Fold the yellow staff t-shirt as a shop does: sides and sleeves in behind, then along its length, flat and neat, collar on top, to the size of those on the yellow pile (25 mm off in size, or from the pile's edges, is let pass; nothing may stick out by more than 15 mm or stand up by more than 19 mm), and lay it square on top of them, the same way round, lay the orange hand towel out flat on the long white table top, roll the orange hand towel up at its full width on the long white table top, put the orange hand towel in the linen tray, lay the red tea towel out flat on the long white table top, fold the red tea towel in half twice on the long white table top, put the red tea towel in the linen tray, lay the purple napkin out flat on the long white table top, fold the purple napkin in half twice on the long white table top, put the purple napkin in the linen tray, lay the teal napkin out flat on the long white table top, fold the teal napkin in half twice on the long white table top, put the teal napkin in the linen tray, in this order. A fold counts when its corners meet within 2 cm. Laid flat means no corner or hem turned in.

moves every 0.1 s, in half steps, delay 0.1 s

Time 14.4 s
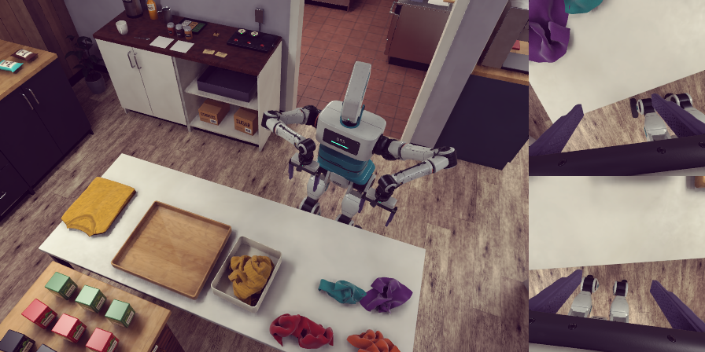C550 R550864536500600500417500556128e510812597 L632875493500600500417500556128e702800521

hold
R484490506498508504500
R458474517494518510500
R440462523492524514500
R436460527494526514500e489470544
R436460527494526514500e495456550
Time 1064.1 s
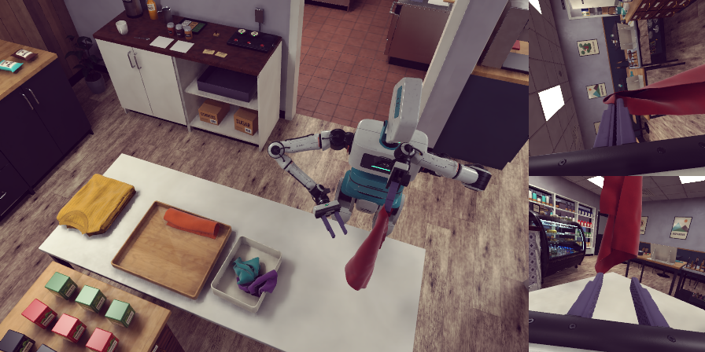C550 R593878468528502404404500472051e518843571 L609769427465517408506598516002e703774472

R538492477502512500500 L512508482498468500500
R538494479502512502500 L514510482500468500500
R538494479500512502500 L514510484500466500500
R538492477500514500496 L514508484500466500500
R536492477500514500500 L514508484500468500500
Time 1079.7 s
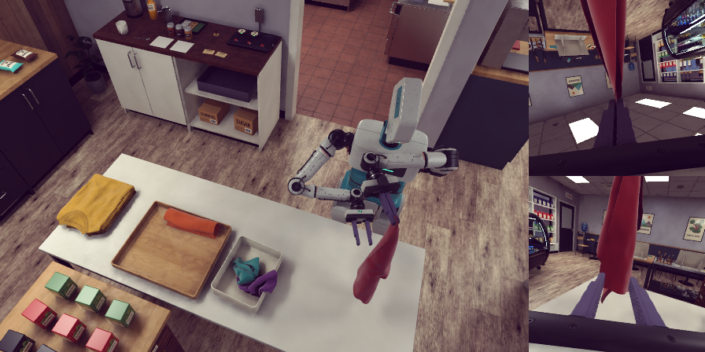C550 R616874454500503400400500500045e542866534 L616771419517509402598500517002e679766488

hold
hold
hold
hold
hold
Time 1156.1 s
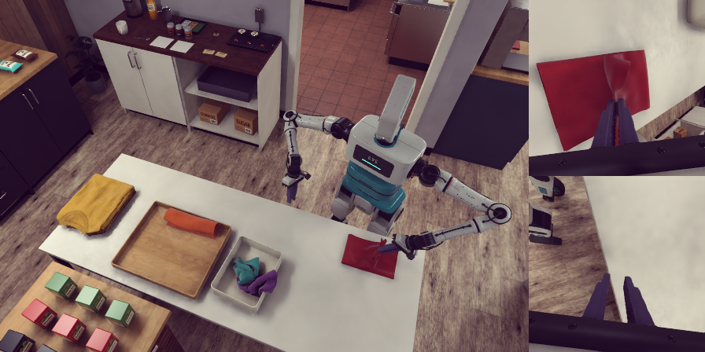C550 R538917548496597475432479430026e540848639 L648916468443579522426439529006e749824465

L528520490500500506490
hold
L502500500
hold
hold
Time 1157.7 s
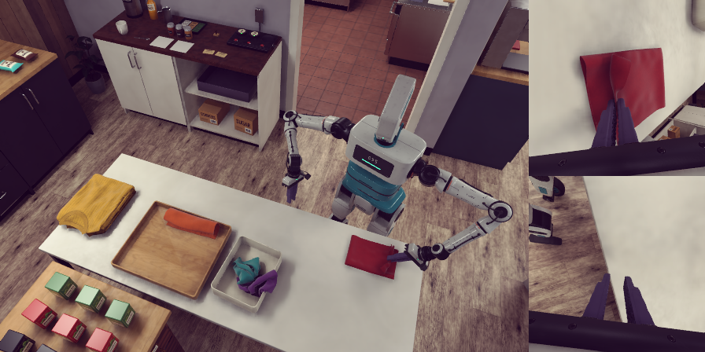C550 R538917548496597475432479430026e540848639 L659925464438575524431434528005e750823466

hold
hold
L502500498
L504500498500502500514
L500496498500502500509
L494492500500500500523
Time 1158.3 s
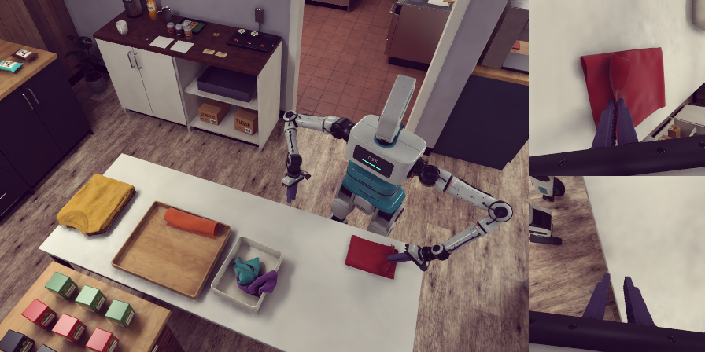C550 R538917548496597475432479430026e540848639 L659925463438575524431434529017e750823466

L490492504
L492492504
L494494502
L500498500
L518500494e510500512
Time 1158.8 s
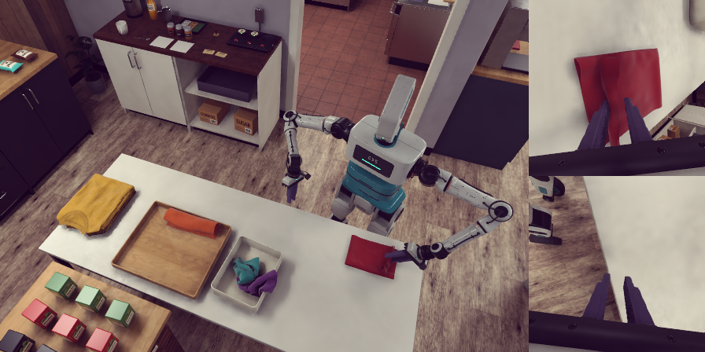C550 R538917548496597475432479430026e540848639 L657923464438575524431434528028e750823466

L536498485
L542496483
L544498483
L544502483
L542500483
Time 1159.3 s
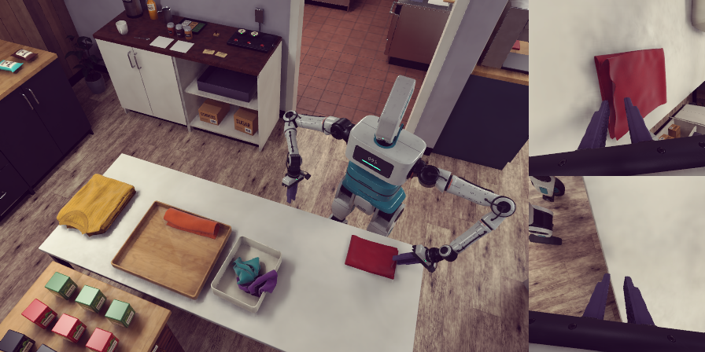C550 R538917548496597475432479430026e540848639 L668923460438575524431434528028e754820471

L542498483
L540494485500500498495
L526478494496500488500
L510458502492500476491
L504448508490500470500
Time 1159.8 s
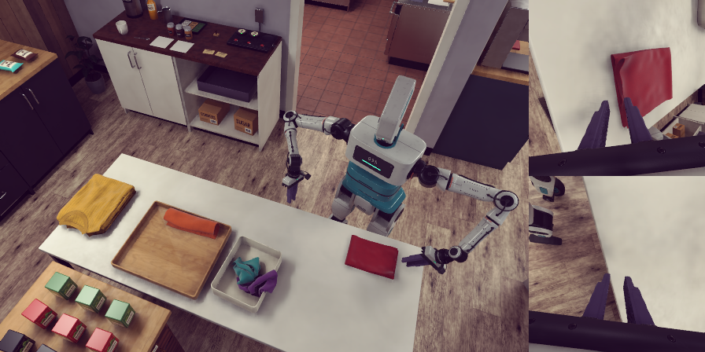C550 R538917548496597475432479430026e540848639 L676918457445581522425441530028e757814477

L504452506490500472500e506466522
L502472502494500482500
hold
L500500500500500500500
L500500500
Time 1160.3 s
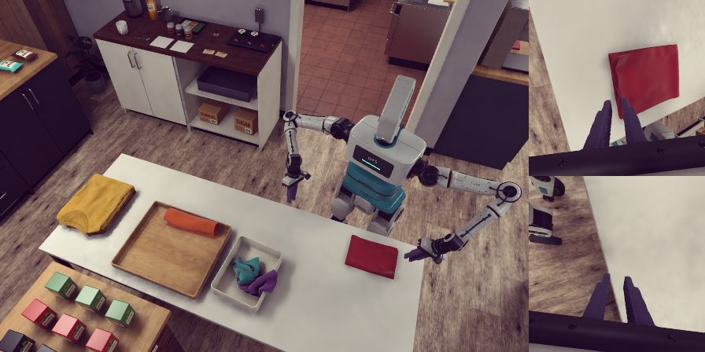C550 R538917548496597475432479430026e540848639 L677911458457589517418454533019e758810480

hold
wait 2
L498500500
R500500498 B500500502
R500500496 L496500500 B500500505
R502500494500498500500 L496500500500502500500 B500500507
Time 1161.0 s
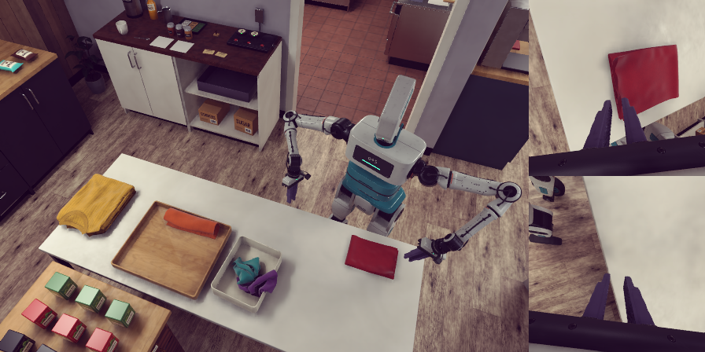C550 R538917547496597475432479430026e540849638 L677911458457589517418454533019e758810480

R502500492 L494500498 B500500509
R502500492500498500500 L490500496500502500500 B500500511
R502500494500498500500 L488500496500504500500 B500500513
R502500494500498500500 L486500496500506500500 B500500515
R502500492500498500500 L482500496 B500500516
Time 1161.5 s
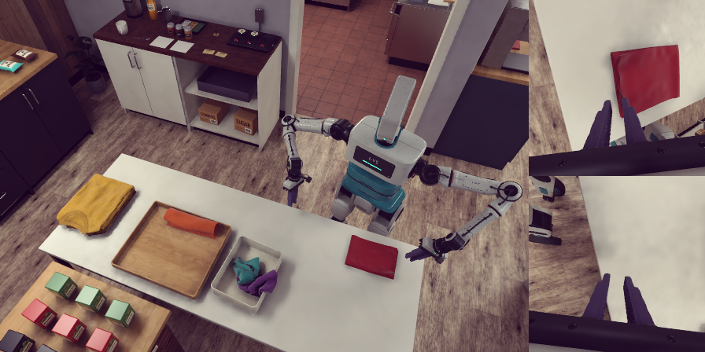C550 R540917540498597475436479426026e537852631 L679911458457589516417454532019e761812482

R502500492500498500500 L478500496500504500500 B500500518
R502500494 L476500496500508500500 B500500520
R502500494500498500500 L476500494500508500500 B500500521
L472500492500506500500 B500500521
R500500498 L470500493500508500500 B500500522
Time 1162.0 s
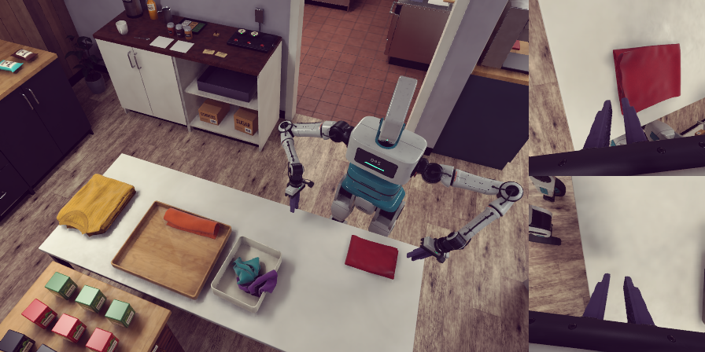C550 R542917530500597475443479420026e532854620 L680911459456589516417454530019e765817484

R502500498 L468500493500508500500 B500500523
R502500496 L468500493500508500500 B500500523
L468500491500508500500 B500500523
L468500491500510500500 B500500523
R500500500 L466500493500510500500 B500500523
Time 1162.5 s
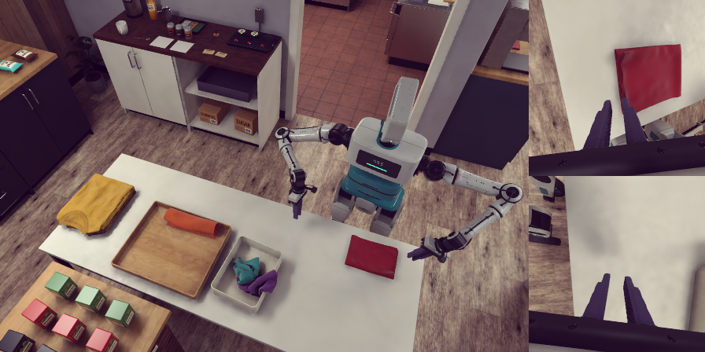C550 R546917520502597475451479416026e528855608 L681911459456589515416454530019e768823486

L466500493498508500500 B500500523
L468500493498508500500 B500500522
R498500502 L468500493500508502500 B500500520
R498500504 L468500493500508502500 B500500519
R498500506 L470500493500508500500 B500500518
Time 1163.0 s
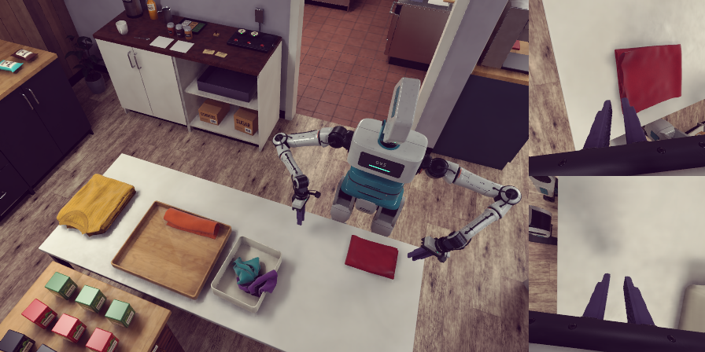C550 R550917511504597475458479412026e524854598 L681911459456588515417453530019e770830488

R498500504 L472500492500508500500 B500500516
R498500504500502500500 L474500494500508500500 B500500514
R496500506 L478500494500506500500 B500500512
R496500506500502500500 L480500494500506500500 B500500510
R496500506 L482500496 B500500508
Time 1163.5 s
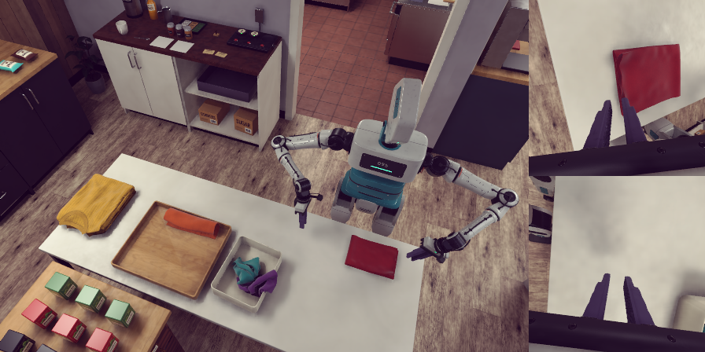C550 R552917507505597476462479410026e522852593 L679911459456588516417453531019e769835488

R496500506500502500500 L484500496500504500500 B500500506
R496500506 L488500496 B500500504
R496500506500502500500 L490500496500502500500
R496500506 L492500498500502500500
R498500506500502500500 L494500500
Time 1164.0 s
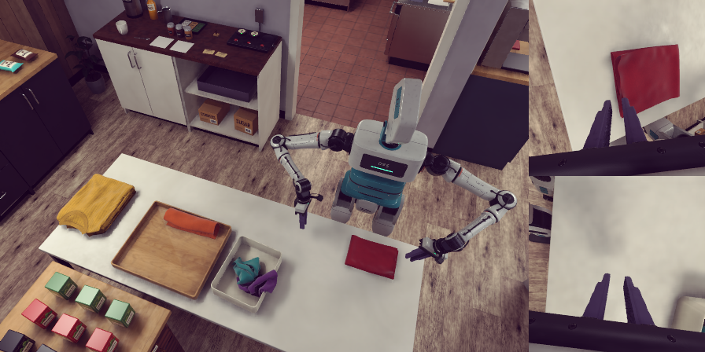C550 R552917507505597475462479410026e522849593 L677911458456588517418453532019e768837487

R498500504
hold
hold
hold
R526498494502500500505 L498502506492514498506
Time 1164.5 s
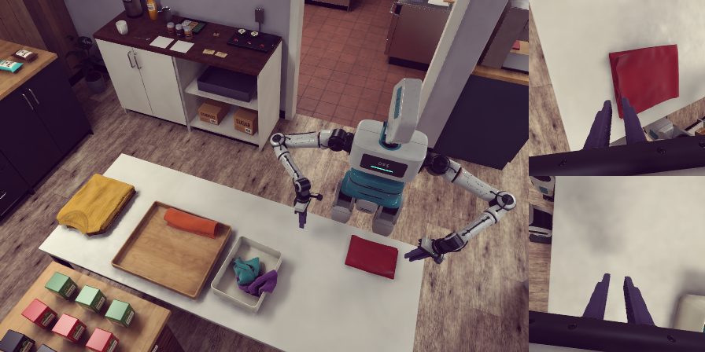C550 R552917508505597475461479410026e521849594 L677911458457588517418453533019e768837487

R554498487502500500504 L496502510484528496500
R564498483502498502500 L496502512482534496500
R564496485504498502506 L496504512482534496508
R564496485 L494504514482532496500
R564498485504500500504 L494504512482532496503
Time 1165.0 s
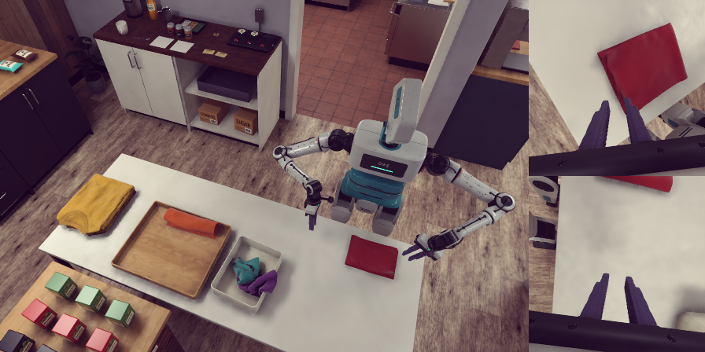C550 R568916504504597478462481409030e527865581 L676912462464592514430464562027e766838485

R564498485 L496502512482534496500
R564496485502500502500 L496502512484534494500
R564496485504500502503 L494504512484532494500
R562496485504500500505e523516432 L494504512482532496505
R562496485e511494432 L496502510482532496500
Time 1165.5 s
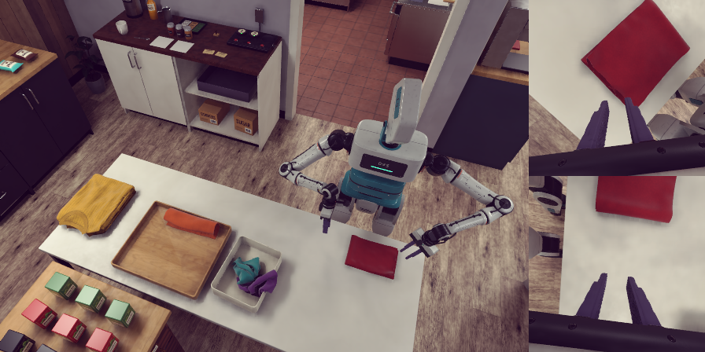C550 R586915499503598481462484409039e535875562 L675913465472596508453479586035e764839483

R562496487502498500500e511488430 L496502510482532496503
R562498487504498500500e515486428 L494502510482534496500
R560500487504500500504e519484430 L494504512484534496500
R554504489504500500500e519486440 L494508514486532492500
R546510493504498502500e521488448 L492512516490530490504
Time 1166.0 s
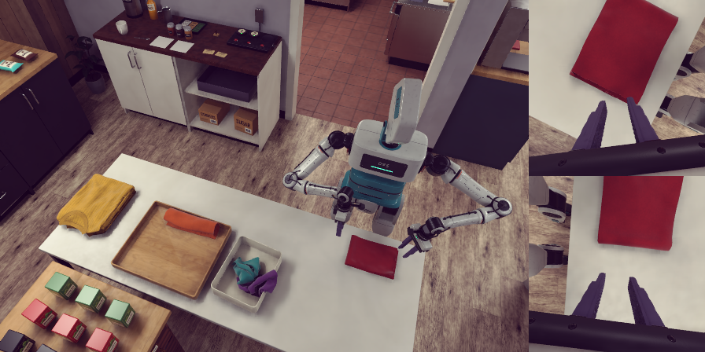C550 R602915496502599484462486408043e539872543 L674915468477597500482496598038e762841481

R542516495506500502500e521488454 L490514518492530488500
R544516497506500502503e523488456 L492514518492532488500
R544516497504500502500e525488456 L492514518492532488500
R542516497504500502500e527488458 L490514516494530488505
R542516495506500502500e531496461 L490514518494530486500
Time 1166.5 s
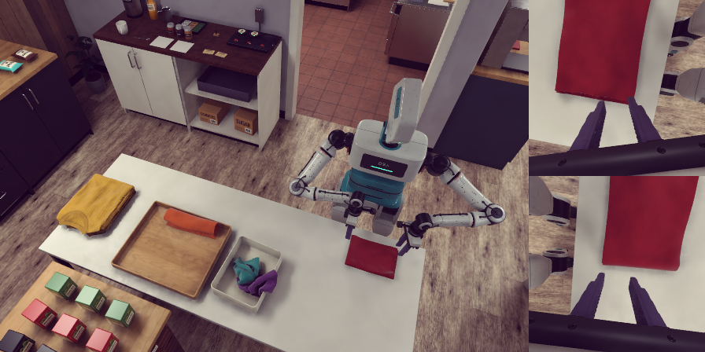C550 R613920495499599489463490408046e547868530 L672919473488599498512503599047e754846475

R542514495506498502503e533496463 L490512518492530488500
R542514497504498502500e535498467 L490512518492530488500
R540514499504500502500e533496469 L492512516492528488500
R524508500e520496482 L494508510496518494500
R508502498e504496494 L498502504500506498505
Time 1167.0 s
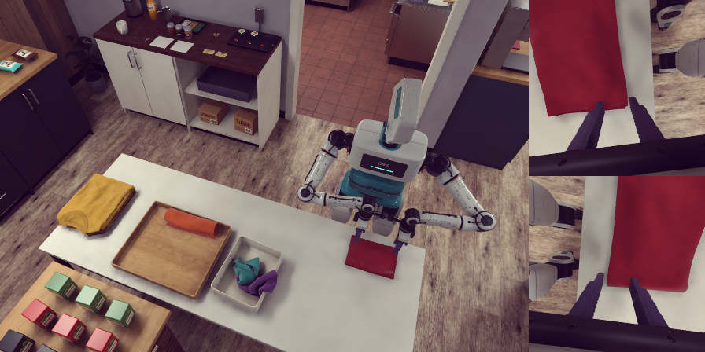C550 R623923494497600493463493407049e555867522 L669922477497600493537507593047e745851470

hold
L500500500500500500500
hold
L500500500500500500497
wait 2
R500510500 L500512500500500500507
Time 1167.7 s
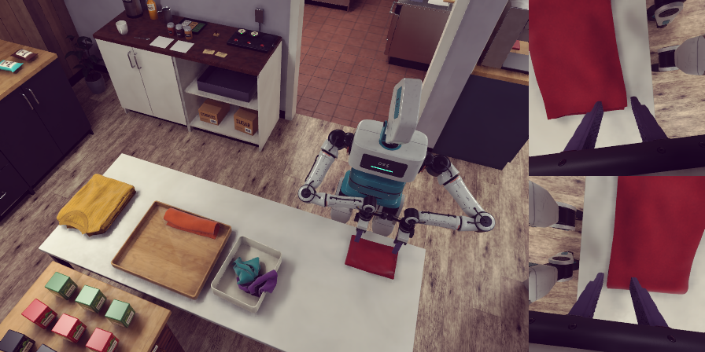C550 R624923494498600493463493407049e555867522 L669922477497600493537507592052e745851469

R500522500 L502522504
R500528500 L502526504
R500524502 L500524504
R500520500 L500520502
R500516500 L500516500
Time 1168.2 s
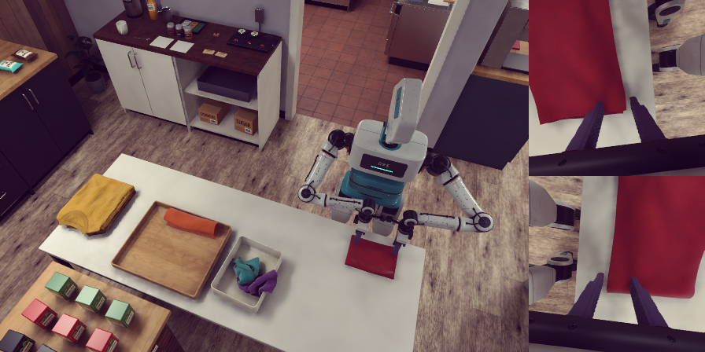C550 R624929494498600493464493407049e555869523 L670927478497600493537507592049e745853471

R500512500 L500514500
R500510500 L500512502
R500508500
R500508500500500500493 L500504500500500500493
R498506498 L500504496
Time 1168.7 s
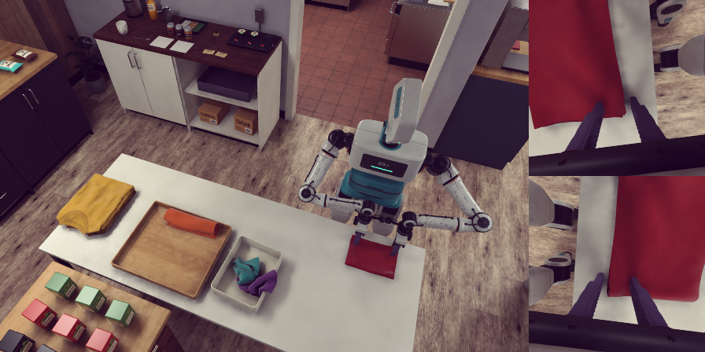C550 R624931494497600493463492407049e555870524 L670930478497600493537508592049e744854471

R498506496502500500487 L498502494502500500486
R496508492 L498502492
R498508494502500498489 L498504494502500500492
R498508494 L498504492500500500500
R496508494502500498490 L498504492500500500493
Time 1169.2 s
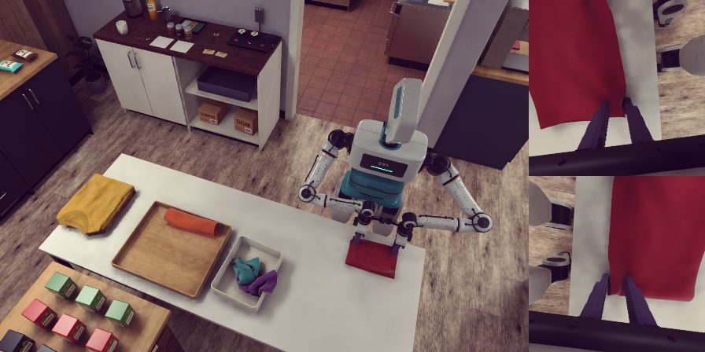C550 R623931492497600492464492407030e555869523 L669930477497600493537508592028e744854471

R496508492 L498504492
R496508494504500500494 L498506492502500500490
R496508494 L498506490500500498490
R496510494502500500493 L498506490500500498493
R496510492 L498506490
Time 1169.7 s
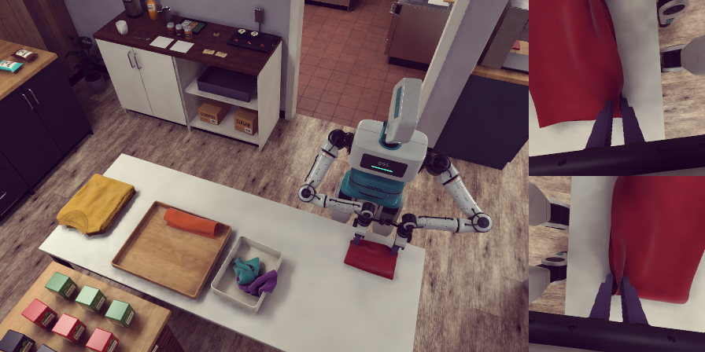C550 R622931490497600493464492407009e555869523 L668930475497600493538508592012e743854470

R496510494502500498497 L500508490
L500508492
R496510498 L500506494
L502506494500498500490
hold
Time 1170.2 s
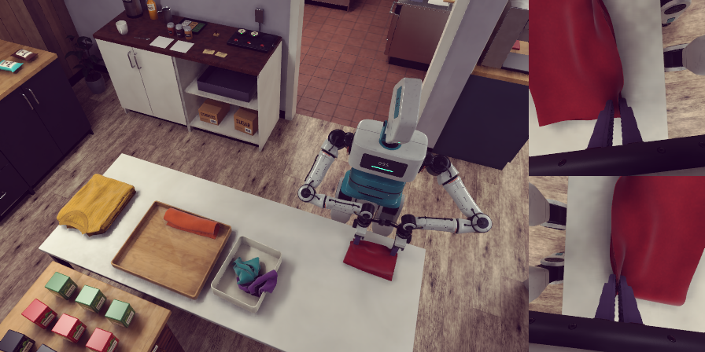C550 R622931489498600493464493407006e555869523 L667929474497600493538508592009e743854470

L504512496500500498497
hold
hold
L508512500
R496508498
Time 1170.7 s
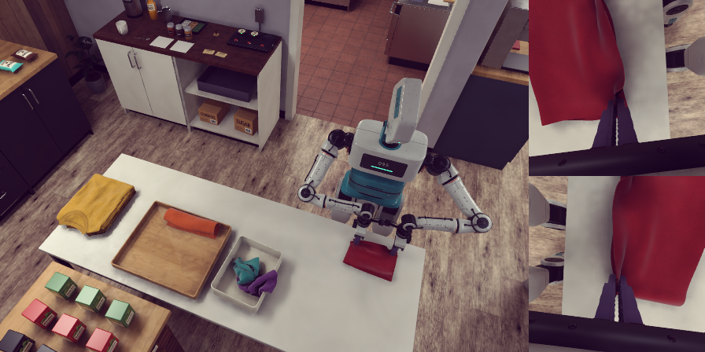C550 R622931489498600493464493407006e555869523 L667929473496600492538509592004e743854470

L506510500502498498490
R496510500
hold
hold
hold
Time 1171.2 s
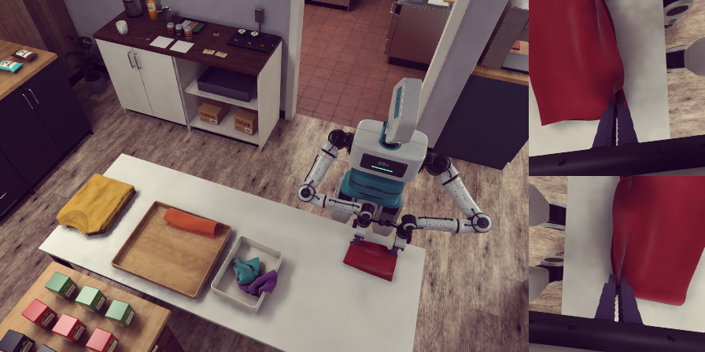C550 R622931489498600493464493407006e555868523 L667929473496600493537508592003e743854470

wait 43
R498504502 L506504500
R498502502 L506502500
R498502502502500502490 L504502498e498492496
hold
L504502500500500498500
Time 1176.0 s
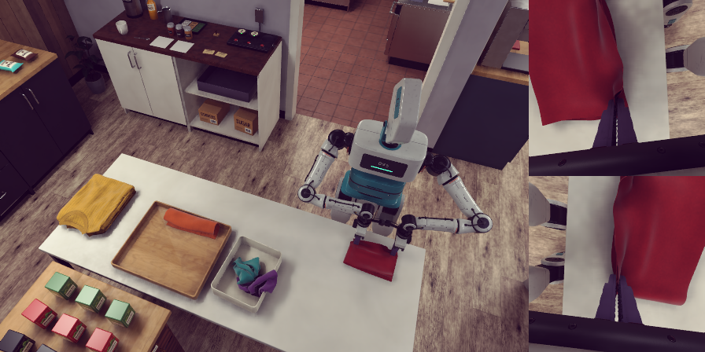C550 R622930489498600493464493407005e555868523 L667929473496600493537508593003e743852469

R498502500500500500500
hold
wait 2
L502502498
R498502498 L500502496 B499500500
R496502494 L500502494 B497500500
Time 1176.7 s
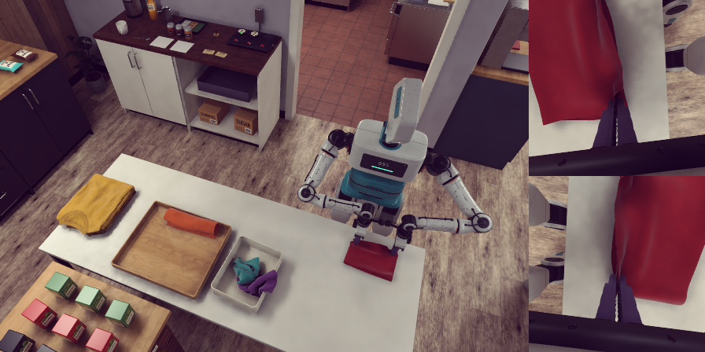C550 R622930489498600493464493407005e555868523 L667929473497600493537507593003e743852469

R496502492 L498502490 B496500500
R494502490 L498502488 B495500500
R494502486 L496502486 B493500500
R492502484 L494502482 B492500500
R492502482 L494502480 B491500500
